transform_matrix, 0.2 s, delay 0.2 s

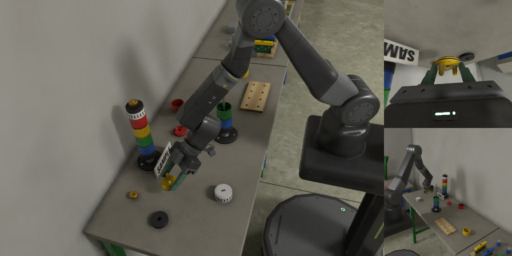R 568 301 71, 45 53 -72, -76 65 0, 55. Base. Camera 200 856 911, 31 -66 -69, -94 -33 -10
matrix: -0.470 -0.760 0.450 0.568 -0.546 0.650 0.528 0.301 -0.694 0.002 -0.720 0.071; gripper: 0.055
base: 0.000 0.000 0.000

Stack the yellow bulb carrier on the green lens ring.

matrix: -0.391 -0.841 0.374 0.539 -0.605 0.541 0.585 0.264 -0.694 0.003 -0.720 0.145; gripper: 0.045
